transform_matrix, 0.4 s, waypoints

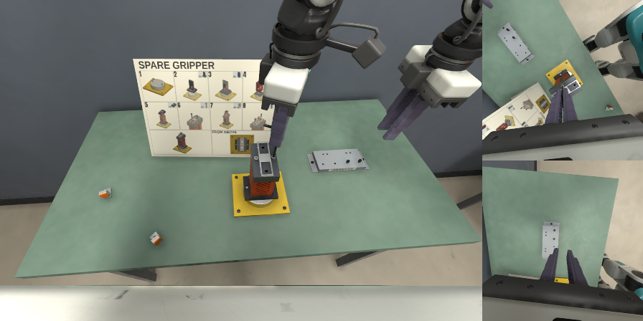R 481 -350 1011, 0 0 -100, -100 0 0, 22. L 419 -73 1051, 0 0 -100, -93 37 0, 4. Base. Head 0 54. Camera 142 0 1358, 58 0 -81, 0 -100 0
right matrix: 0.002 -1.000 -0.001 0.481 -1.000 -0.002 -0.003 -0.350 0.003 0.001 -1.000 1.011; gripper: 0.022
left matrix: -0.373 -0.928 0.005 0.419 -0.928 0.373 0.004 -0.073 -0.005 -0.003 -1.000 1.051; gripper: 0.004
base: 0.000 0.000 0.000
head: 0.001 0.949

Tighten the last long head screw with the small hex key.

right matrix: 0.001 -1.000 -0.002 0.481 -1.000 -0.001 0.007 -0.350 -0.007 0.002 -1.000 1.012
left matrix: -0.941 -0.339 0.001 0.421 -0.339 0.941 -0.003 -0.075 0.000 -0.003 -1.000 1.051; gripper: 0.000
head: 0.002 0.947
